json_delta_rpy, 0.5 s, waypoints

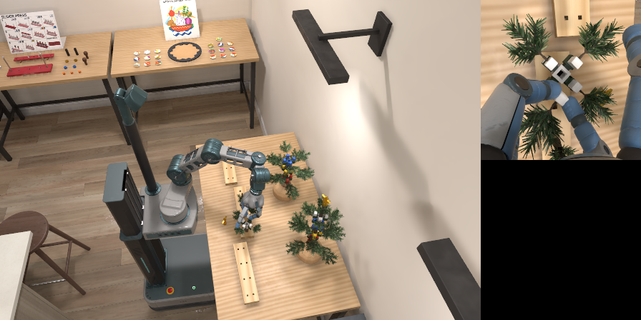R 440 -109 144, -23 -23 -95, -71 70 0, 8, tips 0 -13 157, 97 0 156, 0 14 157, -98 0 155. Base. Camera 303 -984 1665, 7 63 -77, 99 -12 -1

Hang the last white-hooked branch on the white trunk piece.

{"arm": {"position": {"x": 5.6, "y": -5.0, "z": -4.4}, "rotation": {"roll": 0.0, "pitch": 0.0, "yaw": -1.3}, "grip": 0.00, "thumb": {"thumb_x": 0.0, "thumb_y": 11.0, "thumb_z": -6.0}, "index": {"index_x": 0.1, "index_y": 0.0, "index_z": -0.1}, "middle": {"middle_x": 0.0, "middle_y": -19.0, "middle_z": -11.0}, "ring": {"ring_x": 0.4, "ring_y": 0.0, "ring_z": 0.2}}}
